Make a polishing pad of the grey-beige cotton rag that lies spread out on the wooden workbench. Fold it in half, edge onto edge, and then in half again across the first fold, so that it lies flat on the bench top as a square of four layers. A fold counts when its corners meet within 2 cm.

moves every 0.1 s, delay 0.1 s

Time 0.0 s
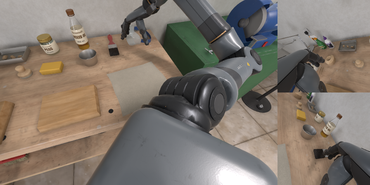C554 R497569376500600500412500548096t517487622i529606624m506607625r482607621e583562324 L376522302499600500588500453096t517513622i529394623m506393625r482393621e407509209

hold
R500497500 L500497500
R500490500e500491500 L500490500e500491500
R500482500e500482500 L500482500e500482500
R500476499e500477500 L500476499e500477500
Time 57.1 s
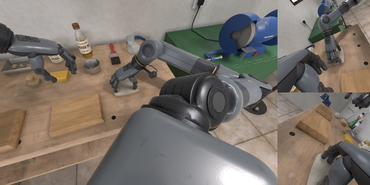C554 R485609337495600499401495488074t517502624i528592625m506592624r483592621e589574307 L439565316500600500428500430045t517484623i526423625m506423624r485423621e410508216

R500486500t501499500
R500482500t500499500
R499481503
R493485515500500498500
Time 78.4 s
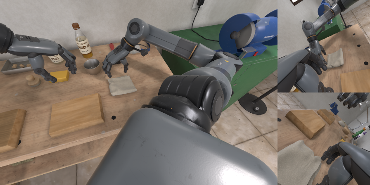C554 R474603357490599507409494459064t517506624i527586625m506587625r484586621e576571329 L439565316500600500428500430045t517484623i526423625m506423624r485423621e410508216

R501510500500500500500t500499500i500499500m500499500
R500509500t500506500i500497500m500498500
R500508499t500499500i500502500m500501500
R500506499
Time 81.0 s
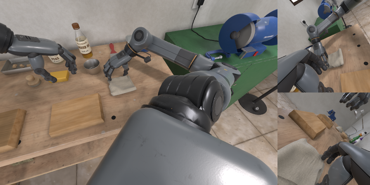C554 R473607357477597502411480460061t517509624i527586625m506588624r484587621e576577325 L439565316500600500428500430045t517484623i526423625m506423624r485423621e410508216

R500491503t500488499
R498488502501500498500t500488500
R497487501504500493500
R496486500505500489500
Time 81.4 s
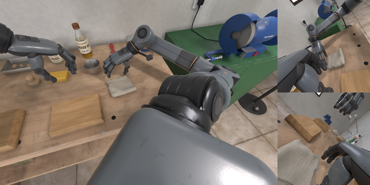C554 R473603358474597500412476460072t517502624i528590625m506591624r483591621e577579323 L439565316500600500428500430045t517484623i526423625m506423624r485423621e410508215

R497486500505500487500
R498491500504500492500
hold
R500499500500500500500
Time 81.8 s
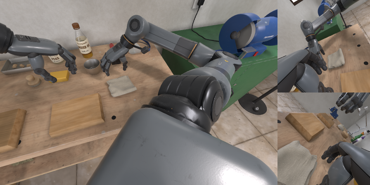C554 R473599358487599506409491459073t517502624i528590625m506591624r483591621e575570330 L439565316500600500428500430045t517484623i526423625m506423624r485423621e411508216

hold
R501498500500501499500
R505486502499504498500
R510473505498506497500
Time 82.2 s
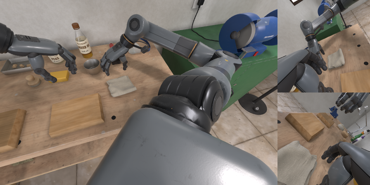C554 R474596358489599506408492461073t517502624i528590625m506591624r483591621e575568330 L439565316500600500428500430045t517484623i526423625m506423624r485423621e411508215

R516467507497508496500
R520466509497509496500
R524468511497509496500
R527471512497508495500
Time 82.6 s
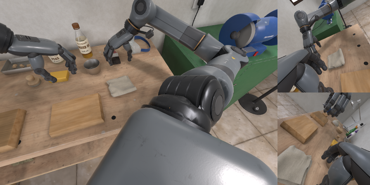C554 R482582362495600503404495473073t517502624i528591625m506591624r483592621e578564330 L439565316500600500428500430045t517484623i526423625m506423624r485423621e410508216

R531474514498508495500
R530477514498507496500
R519486508
R507495503499501499500
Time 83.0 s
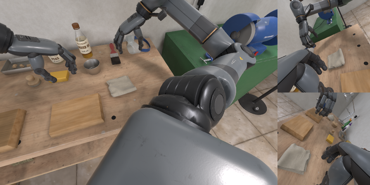C554 R493573367499600500402499482073t517502624i528591625m506591624r483592621e579562329 L439565316500600500428500430045t517484623i526423625m506423624r485423621e410508216

hold
R499501500
hold
hold
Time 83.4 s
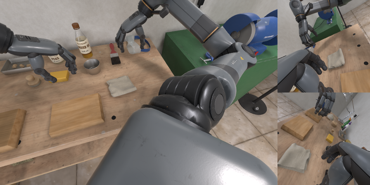C554 R494573367500600499402500483073t517502624i528591625m506591624r483592621e580561328 L439565316500600500428500430045t517484623i526423625m506423624r485423621e410508215

hold
hold
hold
hold
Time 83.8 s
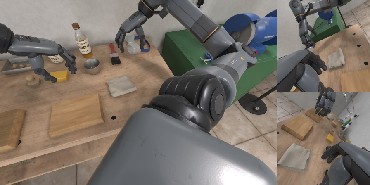C554 R494573367500600499402500483073t517502624i528591625m506591624r483592621e580561328 L439565316500600500428500430045t517484623i526423625m506423624r485423621e410508215

hold
hold
hold
hold
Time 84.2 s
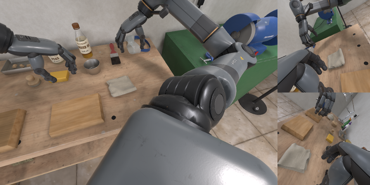C554 R494573367500600499402500483073t517502624i528591625m506591624r483592621e580561328 L439565316500600500428500430045t517484623i526423625m506423624r485423621e410508215

done
